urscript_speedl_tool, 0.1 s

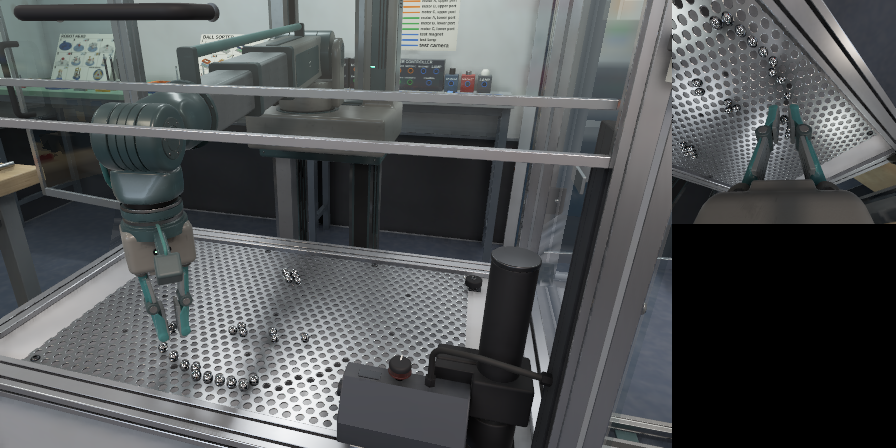R -200 337 482, 0 100 0, -88 0 -47, 11. Camera 382, 0 39 92, 100 0 0

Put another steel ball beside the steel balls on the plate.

speedl(in_tool([-0.096, -0.158, 0.000, -0.01, 0.00, 0.73]), a=5)
rq_move(231)
